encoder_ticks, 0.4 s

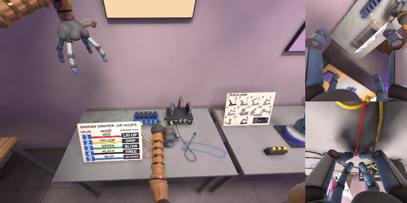R joints 100 -26 -98 89 -56 -73 15, 659 -185 38, 30 -49 -82, 91 -13 40, 30, tips 0 -24 179, 25 0 179, 0 25 179, -25 0 179. L joints 46 106 -78 76 -77 105 -56, 765 337 657, 0 0 -100, 0 -100 0, 195, tips 0 110 179, 110 0 179, 0 -110 179, -110 0 179. Torso joints 516. Base. Camera 120 1 964, 72 -3 -70, -4 -100 0
3188,1750,935,3055,1416,1216,2222,30,0,-24,179,25,0,179,0,25,179,-25,0,179,2571,3258,1159,2914,1176,3242,1407,195,0,110,179,110,0,179,0,-110,179,-110,0,179,516,0,0,2048

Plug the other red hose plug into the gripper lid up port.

3238,1710,925,3016,1355,1206,2297,30,0,-24,179,25,0,179,0,24,179,-24,0,178,2571,3258,1159,2915,1176,3243,1408,195,0,110,179,110,0,179,0,-110,179,-110,0,179,516,0,0,2048
